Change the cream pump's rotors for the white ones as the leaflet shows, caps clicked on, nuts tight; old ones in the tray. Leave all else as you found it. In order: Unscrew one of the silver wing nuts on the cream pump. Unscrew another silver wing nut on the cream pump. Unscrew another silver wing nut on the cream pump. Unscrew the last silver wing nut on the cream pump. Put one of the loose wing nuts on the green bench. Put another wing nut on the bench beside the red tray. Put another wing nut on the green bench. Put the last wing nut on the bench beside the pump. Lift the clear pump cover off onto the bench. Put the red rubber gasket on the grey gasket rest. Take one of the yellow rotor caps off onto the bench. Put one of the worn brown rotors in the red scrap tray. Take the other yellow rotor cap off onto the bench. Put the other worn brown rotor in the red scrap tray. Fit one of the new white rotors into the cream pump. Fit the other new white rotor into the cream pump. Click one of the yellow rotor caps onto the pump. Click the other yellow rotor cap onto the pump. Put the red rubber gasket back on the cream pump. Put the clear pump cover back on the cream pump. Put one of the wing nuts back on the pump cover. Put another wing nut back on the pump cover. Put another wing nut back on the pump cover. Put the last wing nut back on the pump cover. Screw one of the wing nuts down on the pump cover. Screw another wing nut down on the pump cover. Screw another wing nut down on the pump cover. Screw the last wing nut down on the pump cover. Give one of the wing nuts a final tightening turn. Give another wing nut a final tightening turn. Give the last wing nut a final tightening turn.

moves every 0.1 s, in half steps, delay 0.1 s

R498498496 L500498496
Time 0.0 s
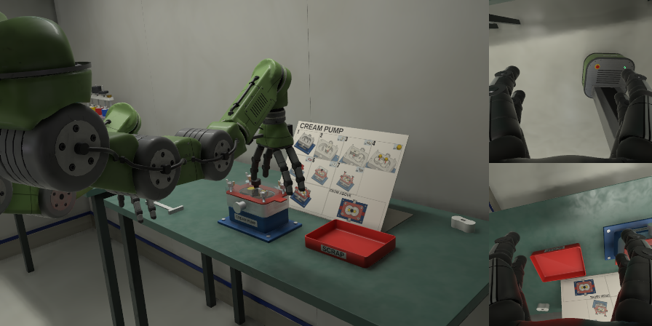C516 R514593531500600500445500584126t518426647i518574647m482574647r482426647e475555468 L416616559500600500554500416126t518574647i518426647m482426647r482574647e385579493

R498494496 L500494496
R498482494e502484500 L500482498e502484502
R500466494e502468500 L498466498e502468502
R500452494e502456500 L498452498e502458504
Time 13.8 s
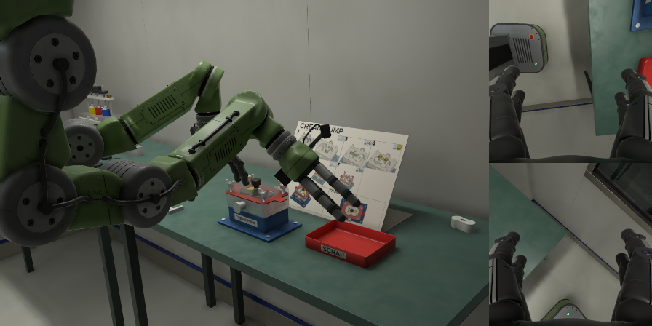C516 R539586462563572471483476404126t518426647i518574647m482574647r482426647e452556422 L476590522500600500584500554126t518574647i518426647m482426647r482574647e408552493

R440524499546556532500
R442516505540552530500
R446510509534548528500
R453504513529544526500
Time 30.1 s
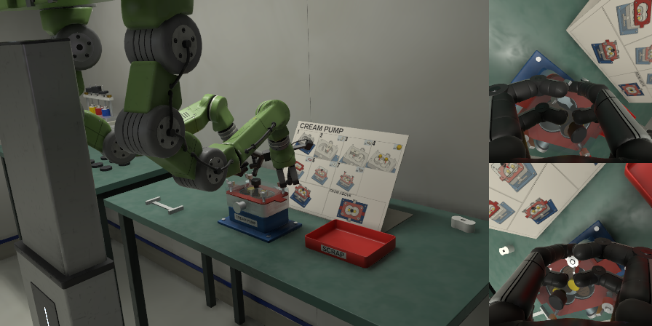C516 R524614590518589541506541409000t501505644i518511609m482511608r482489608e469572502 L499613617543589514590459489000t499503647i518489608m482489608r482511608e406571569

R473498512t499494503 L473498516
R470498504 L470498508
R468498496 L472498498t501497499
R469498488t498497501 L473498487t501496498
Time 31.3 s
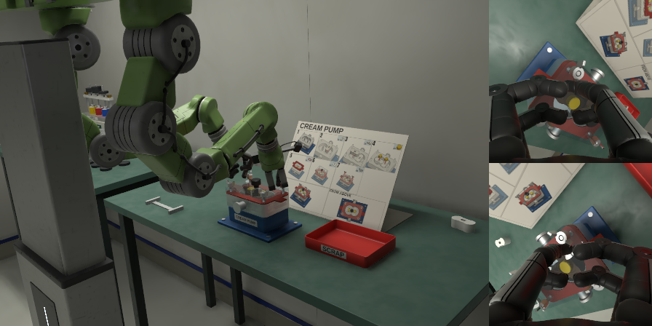C516 R518614584518589542506541409000t499498647i518511609m482511608r482489608e464573495 L493613610543589515590459489000t501495644i518489608m482489608r482511608e400572565

R530498500t501503498 L526500499
R529498508 L524500507t499502501
R525500517t501498500 L519500515
R519500523 L513500523t499509504
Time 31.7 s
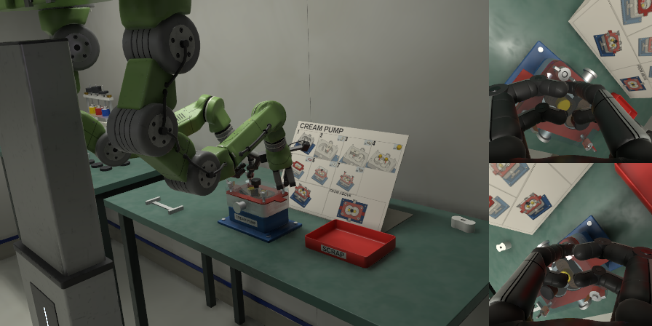C516 R523614585518589541506541409000t500503644i518511609m482511608r482489608e467573499 L498613611543589514590459489000t500493643i518489608m482489608r482511608e404572567

R509500526t501498501 L506498530t501500500
R499498526t500499501 L498498534502500500500t501503501
R489498525t500498501 L488500531t501502500
R479498519t500498502 L479498525t501504501
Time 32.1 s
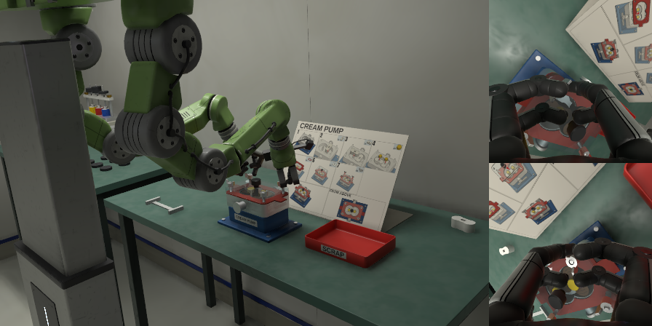C516 R525614590518589541506541409000t501503644i518511609m482511608r482489608e470572502 L499613616542589514590459488000t500501646i518489608m482489608r482511608e407572569

R473498514t500497502 L473498518t501501499
R468498506t499497502 L470498510
R468498498t499497502 L470498500t501499499
R469500490t498498500 L473498491t501499500
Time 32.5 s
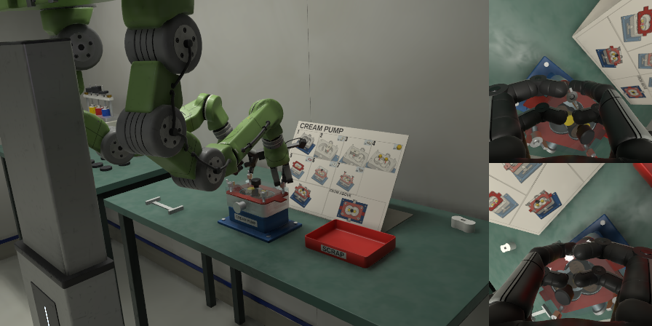C516 R520613592518589541506541409000t502501646i518511609m482511608r482489608e468572502 L495613619543589515590459488000t500505647i518489608m482489608r482511608e404572568

R475500487t498499500 L479498489
R485500491 L488498493t500496499
Rt498502499 Lt500494498
Lt499494498
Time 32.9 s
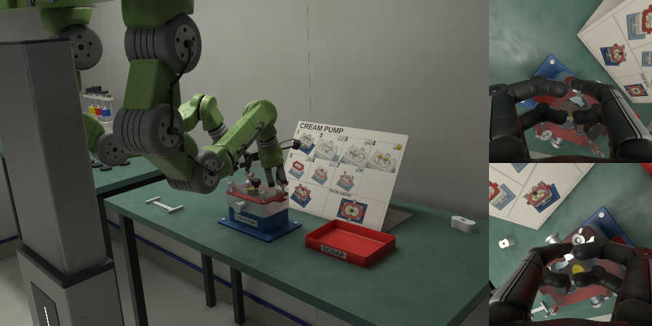C516 R516614591518589542506541409000t500497648i518511609m482511608r482489608e466573500 L491613618543589515590459489002t501507648i518489608m482489608r482511608e401572567

Lt499494498
Rt499505497 Lt499493498
R493498490t500508496 L495498490t499492497
R489498481t500505497 L493498480t499492497
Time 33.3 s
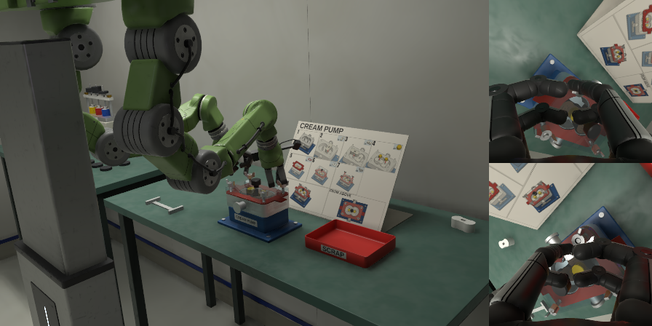C516 R516614591518589541506541409000t499499647i518511609m482511608r482489608e466573500 L492613618542589515590459489000t501502647i518489608m482489608r482511608e401572567

R492498472t500506497 L494500472t499492496
R498496470t500500499 L500498468
R507498474t500503499 L508498469
R517498479t500497501 L515498473t499499500
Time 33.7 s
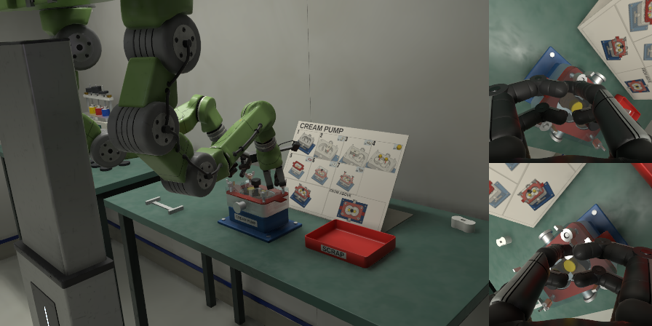C516 R516613585518589542506541409000t499500645i518511609m482511608r482489608e464573495 L491613612543589515590459489000t501493643i518489608m482489608r482511608e399573565

R523500487t501500500 L521498483t499499500
R528500492t501499500 L526500491t499503501
R530500500t501497501 L526500501t500502500
R529500508t501495502 L524500507t500505501
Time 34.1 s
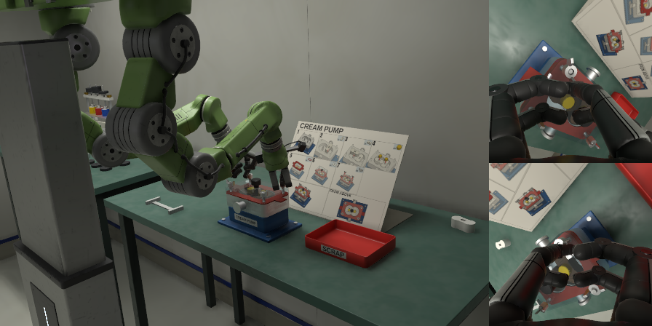C516 R521613584518589542506541409000t500499646i518511609m482511608r482489608e466573497 L496612610542589515590459489000t500491642i518489608m482489608r482511608e402572566

R525498517t500495501 L521500515t500505502
R517498521t500501500 L515500523t500507503
R505498524t500504500 L506498528t501505502
R495498524t500505500 L494498528t501504501
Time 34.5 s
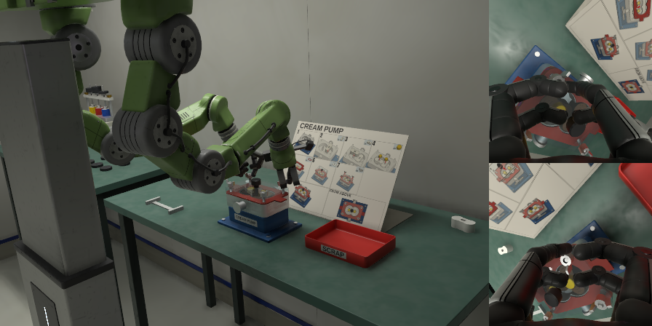C516 R525614588518589541506541409000t500497647i518511609m482511608r482489608e469572501 L500613614542589515591459488000t500498645i518489608m482489608r482511608e407572568

R487498521 L485498525t501505502
R481498515 L481498521t501503501
R477496511 L477498515t500500501
R474496505 L474498507
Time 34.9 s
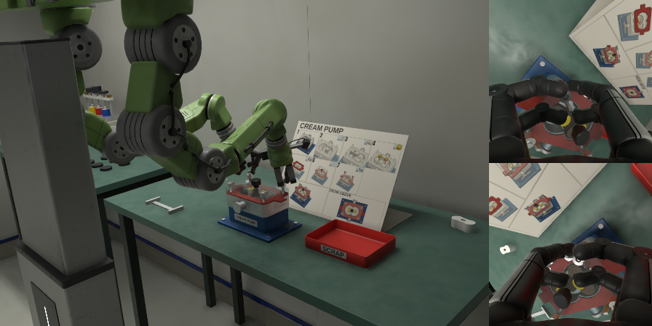C516 R522614592518589541506541409000t500500647i518511609m482511608r482489608e469572503 L497613619543589514590459489000t501502646i518489608m482489608r482511608e406572569

R472498498 L476498497t499498500
R473500489 L477498489
R479490487 L483488489
R490474493 L492472492
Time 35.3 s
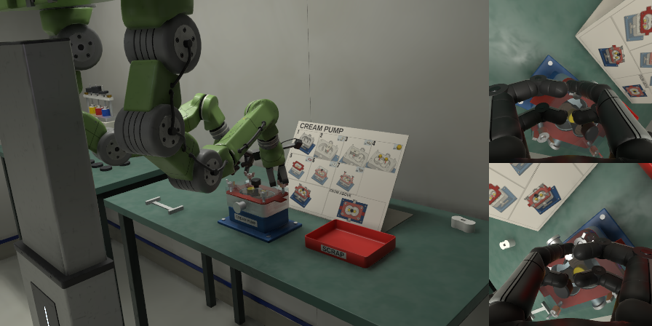C516 R517613591518589541506541409000t500500647i518511609m482511608r482489608e467573501 L492612618543589515590459489000t500500646i518489608m482489608r482511608e403572567

R487470481 L489468481e490486493
R476478457 L476480457
R465492440 L463492438
R460500436 L458500434
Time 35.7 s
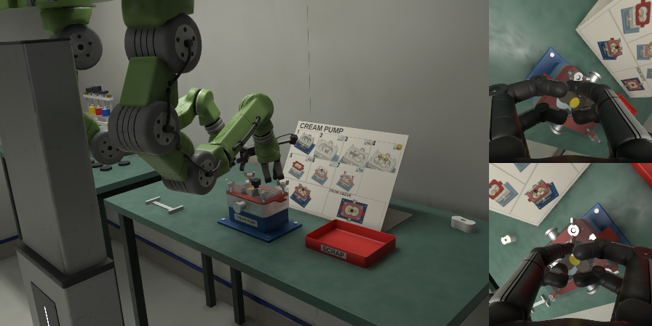C516 R513608585518589542506541409000t500500647i518511609m482511608r482489608e464572496 L489607612543589515590459489000t500500646i518489608m482489608r482511608e399570565

R469512452 L469512448
R485522475 L484524471
R496528492 L495528490
R500528498 L500528500
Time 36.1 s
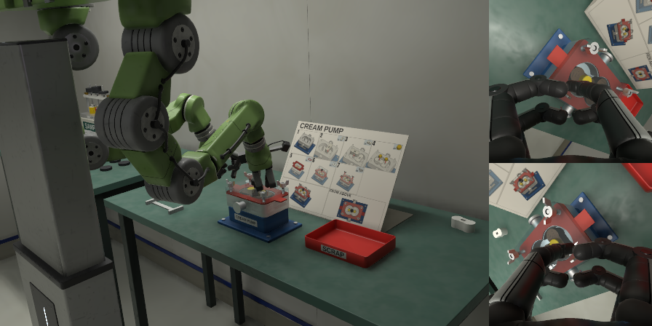C516 R508611576518589542506541409000t500500647i518511609m482511608r482489608e458573487 L483610603543589515590459489000t500500646i518489608m482489608r482511608e390571559

R494520504 L494520506
R484508507 L482508509
R474498505 L474500505
R470496498 L470496500
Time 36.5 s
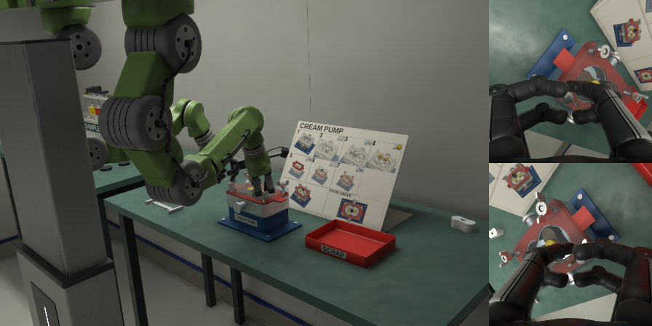C516 R506615578518589541506541409000t500500647i518511609m482511608r482489608e458574486 L481614605542589515590459489000t500500646i518489608m482489608r482511608e388572558

R471498490 L473498491
R477500483 L479500485t500499500
R481500477 L485500479
R484500473t499503498 L489500475t500496499
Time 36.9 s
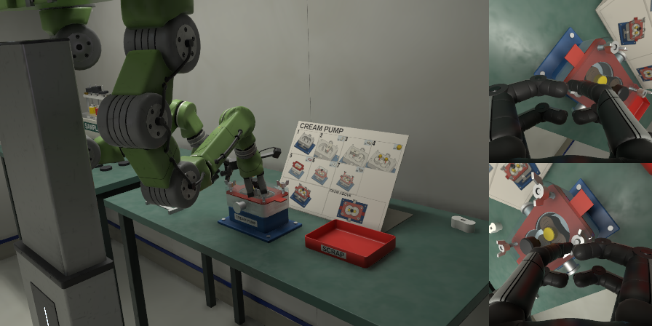C516 R501615575518589542506541409000t501497648i518511609m482511608r482489608e456574481 L476614602543589515590459489000t501502648i518489608m482489608r482511608e383572555

R492498470 L494500470
R502498472t499505497 L504500468
R513498477t499505498 L512498469t498499499
R521500481t500506498 L521498477
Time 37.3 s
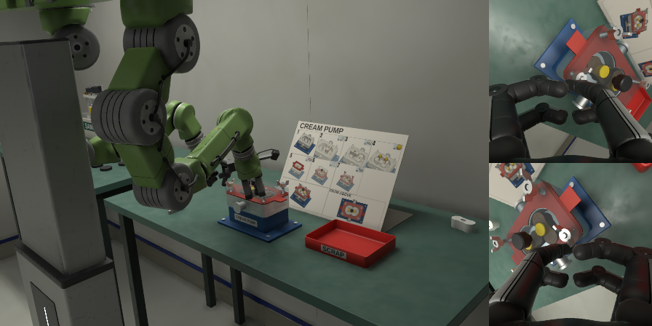C516 R501614570518589542506541409000t499498647i518511609m482511608r482489608e453573478 L476614597543589515590459489000t501497646i518489608m482489608r482511608e381572555

R527500488t500503499 L525498485t498502500
R530500496t500503499 L528500494t499502500
R530500506 L526500505t499507502
R527500515t501502499 L523500513t500505502
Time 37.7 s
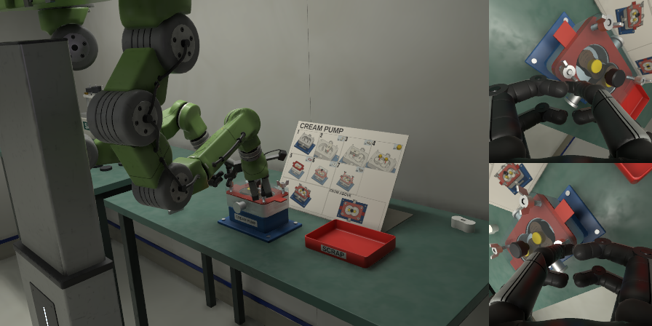C516 R505614569518589542506541409000t499501646i518511609m482511608r482489608e453573479 L481614595543589515590459489000t499495645i518489608m482489608r482511608e384572557

R521498521t501502499 L517500521t500500501
R513498525t501498500 L512500527t500503501
R504500528t501499500 L502500530t500502501
R493500526t501496502 L492500531t501502500
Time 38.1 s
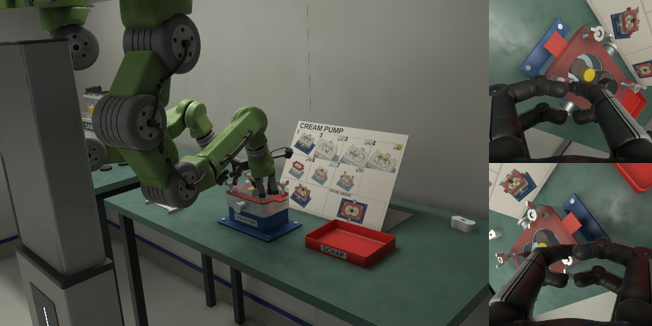C516 R509614574518589542506541409000t500505644i518511609m482511608r482489608e457574485 L484614600542589515590459488000t499500647i518489608m482489608r482511608e389573559

R485500523e504494506 L483500527t501501500
R479500517t500495502 L477500521t501502500
R472500510t500495503 L475498513t501499499
R470500502t499495502 L472498504t501498499
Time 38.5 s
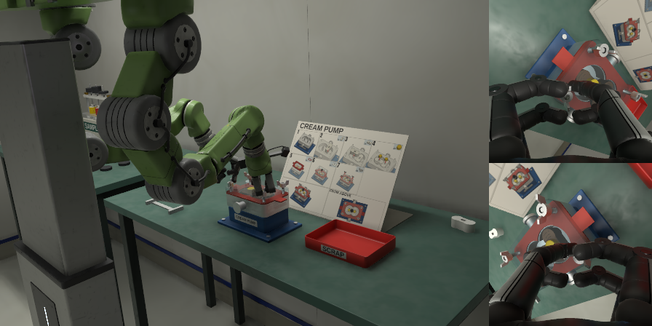C516 R507614577518589541506541409000t502503645i518511609m482511608r482489608e458573486 L481614604543589515590459488000t500505648i518489608m482489608r482511608e388573558

R467500492t498495502 L474498493t501498499
R469500484t498496501 L473498485
R475498477t497498500 L479498479t501497499
R480498473t498501499 L486500473t500495498
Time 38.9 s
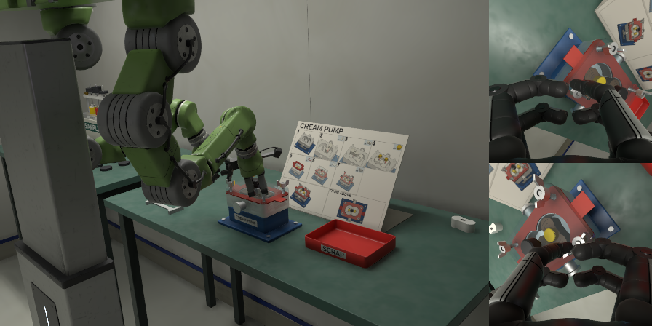C516 R501615576518589541506541409000t501496648i518511609m482511608r482489608e456573483 L477613603543589515590459489002t502507649i518489608m482489608r482511608e384572556

R490498472t498502499 L494500466t498494498
R502498472 L502500462t498496498
R513500473 L512498469t498496499
R521500479t500505498 L521500475t497497499
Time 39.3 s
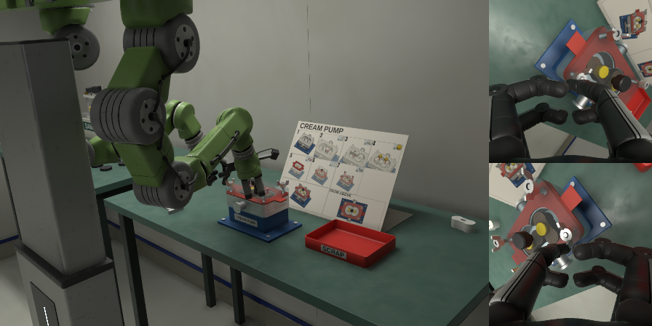C516 R500614571518589542506541409002t499493649i518511609m482511608r482489608e454572478 L476613598543589515590459489000t502499646i518489608m482489608r482511608e381572555

R525500487t501506497 L525500483
R530500494t501507497 L528500492
R534498504 L528500502t499503501
R531498514t501501499 L525500511t500505501
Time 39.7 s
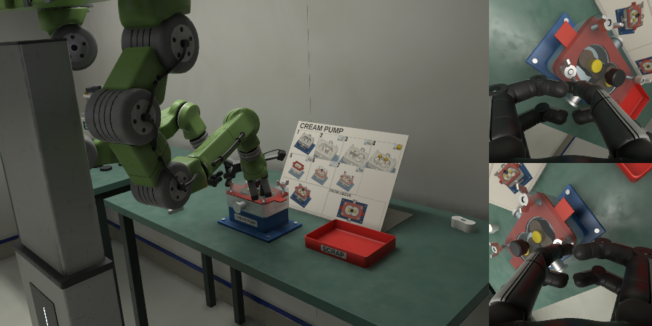C516 R505614569517589542506541409000t499500646i518511609m482511608r482489608e453572479 L480613595543589515590459489000t499494645i518489608m482489608r482511608e384572557

R523500515t501499500 L519500513
hold
Rt501498500
Lt501502501
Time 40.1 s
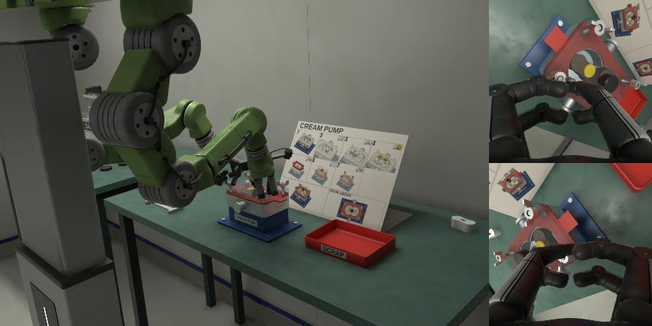C516 R509614571518589541506541409000t501502645i518511609m482511608r482489608e455573482 L484613597542589515590459489000t499497645i518489608m482489608r482511608e387573558

Rt501499500 Lt501504501
Rt500499501 Lt501505501
R503500510 L501500512t501506501
R505500522 L503498524t501504501
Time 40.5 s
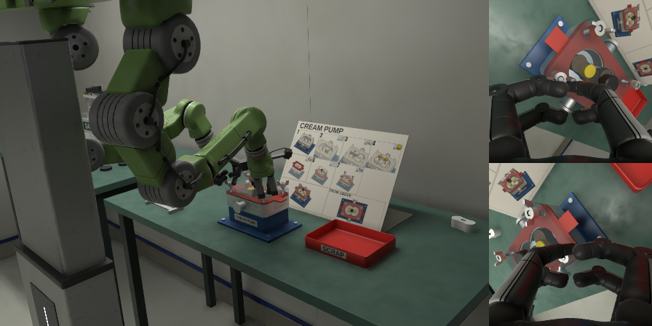C516 R509614571518589541506541409000t501502644i518511609m482511608r482489608e455573482 L483613597543589515590459488000t500500645i518489608m482489608r482511608e387573558

R502500528 L500498530
R493500526t500498502 L494498530t501503501
R485500521 L485500525
R477500515 L479500519t501500500
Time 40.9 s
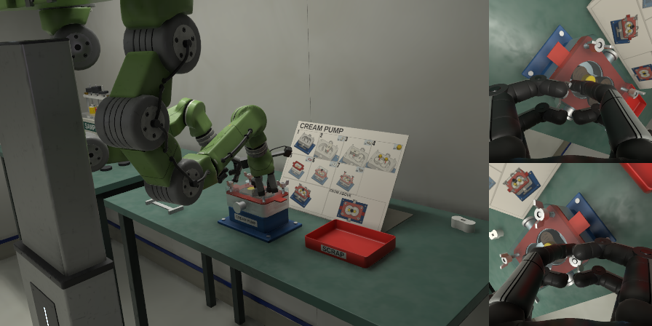C516 R509614576518589541506541409000t501504644i518511609m482511608r482489608e458573486 L483613603543589515590459488001t501506647i518489608m482489608r482511608e389573559

R472500508t499496502 L472500510t500496500
R468498500t499496502 L470498502t500492498
R467498490t498496502 L473498491t499492498
R471500484t498497502 L475500485t499494499
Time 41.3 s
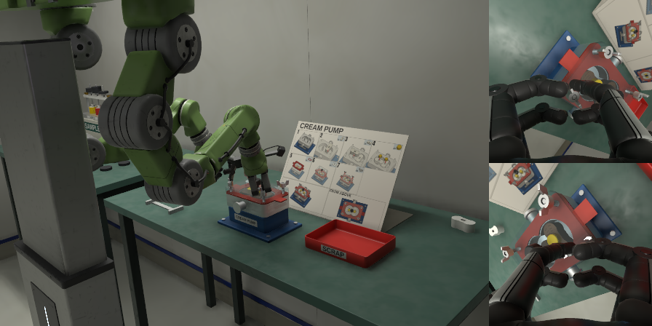C516 R503614577518589542506541409000t501499647i518511609m482511608r482489608e457573484 L478613604543589515590459488000t501504647i518489608m482489608r482511608e386572557

R479500477t498499501 L481500479t499494499
R484500473t498501499 L486500473
R494500472t498502499 L496500468t499494498
R503500474t498503498 L506498470
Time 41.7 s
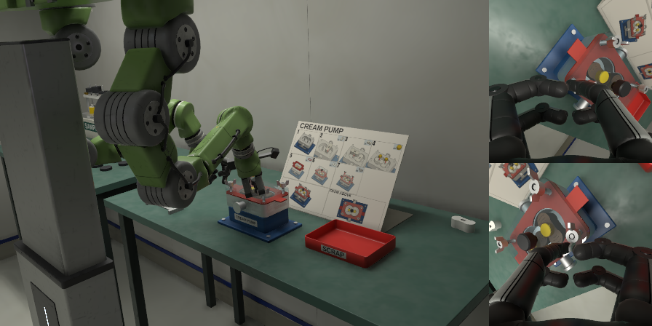C516 R500614573518589542506541409001t500494649i518511609m482511608r482489608e455573480 L475613601542589515590459489000t501499647i518489608m482489608r482511608e382572555

R511498477t499505498 L515498473
R519500481 L519498477t499499499e504494508
R525500489t501508497 L523498485
R530500494t501506497 L526498495t500501499
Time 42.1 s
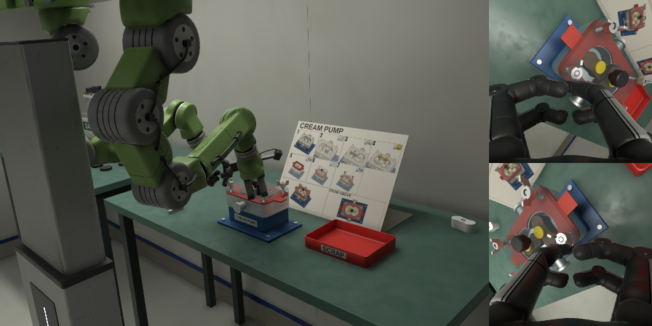C516 R502614569517589542506541409000t498498648i518511609m482511608r482489608e453572478 L478613596542589515590459489000t500493644i518489608m482489608r482511608e382571556

R534498504t501503498 L526498505
R531498512 L525500513t500504501
R525500521t501499500 L519500521t500506503
R517500525t501497501 L512500529t500508504
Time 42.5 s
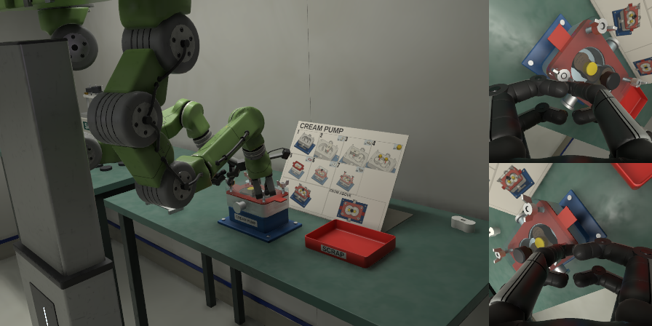C516 R508614571518589542506541409000t500503645i518511609m482511608r482489608e456573483 L483613597542589514590459489000t500493643i518489608m482489608r482511608e387572558

R506500528t501497501 L502500536t500508504
R496500530t501495501 L494502538t500507502
R485500527 L484502531
R479500519t500496501 L477500523t501501500
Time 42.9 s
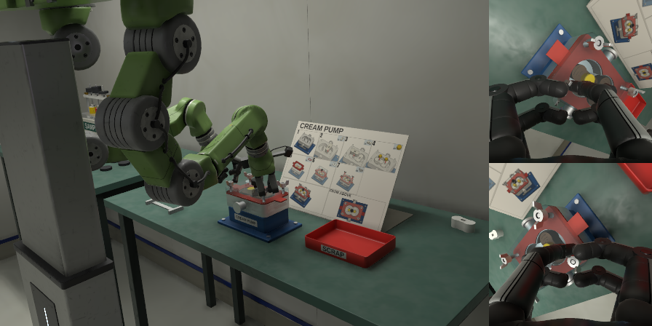C516 R509614576518589541506541409000t501502644i518511609m482511608r482489608e458573486 L483613602542589514590459488000t499504648i518489608m482489608r482511608e389572559

R472498508 L475498513
R470496500t500497502 L472498504
R469496492 L471498492
R471498486t499498501 L475498485
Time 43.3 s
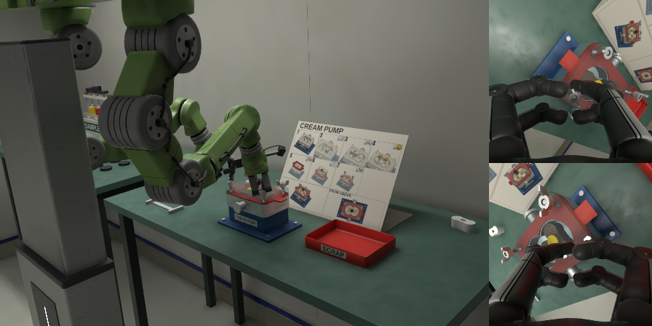C516 R504614578518589541506541409000t502499646i518511609m482511608r482489608e458573485 L478613605543589515590459489001t500507649i518489608m482489608r482511608e387572557

R477500479t498499500 L481500479t500495499
R483500475t498499500 L487500475t500495498
R490500472t498500500 L494500468t499494498
R500500472t498502499 L502500466t499493497
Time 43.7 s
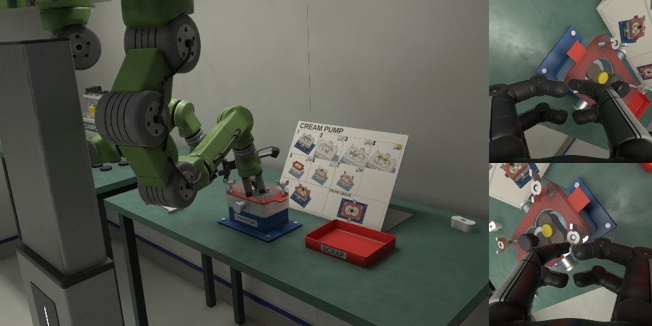C516 R500614573518589542506541409002t500493648i518511609m482511608r482489608e455573479 L475613600543589515590459489000t502502648i518489608m482489608r482511608e382571555

R511500475t499504499 L512498469t498494497
R517500479t500510496 L521496475t498496498
R523500487t501511496 L525498483
R532500494t501511496 L526500493t499499500
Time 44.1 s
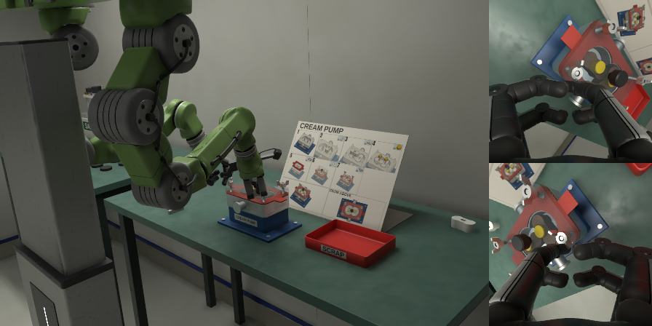C516 R502614570517589542506541409000t499495648i518511609m482511608r482489608e453573478 L478613596543589515590459489000t500494644i518489608m482489608r482511608e382571556

R534500504t501508497 L526500505t499501500
R531500510t501503499 L525500511t500503501
R525498519t501501499 L521500519
R515500523t501499500 L513500525t501507503
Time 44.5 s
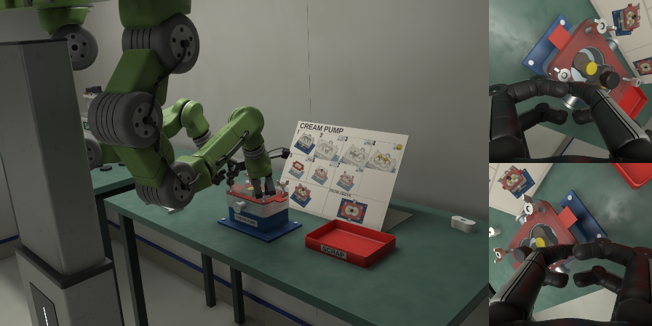C516 R508614570518589542506541409000t500506644i518511609m482511608r482489608e455573481 L482612596542589515590459489000t500491642i518489608m482489608r482511608e386572558

R505500526 L506500534t501508503
R498500528t500496502 L498502540t501507502
R490500529t500495503 L486504537t501503500
R481500521t500494503 L480502529
